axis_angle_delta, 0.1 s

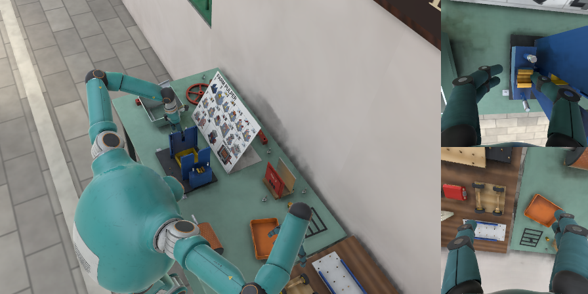R 342 -436 283, 1 0 -100, 0 100 0, 126, tips 0 -75 146, 12 74 147, -12 74 147. L 435 360 113, 12 -12 -99, -21 -97 9, 49, tips 0 36 146, 12 -27 146, -12 -32 146. Base. Camera -268 -737 1581, 42 47 -77, 77 -63 4

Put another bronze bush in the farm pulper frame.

right position: -0.1 -0.3 -0.1; rotation: 0.95 -0.30 0.03 0.2; thumb: 0.0 0.0 0.0; index: 0.0 0.0 0.0; middle: 0.0 0.0 0.0
left position: -0.4 -1.1 -0.1; rotation: 0.95 -0.20 -0.22 1.9; gripper: 5.9; thumb: 0.0 0.9 -0.2; index: 0.0 -0.3 0.0; middle: 0.0 0.1 0.1
base: 0.0 0.0 0.0
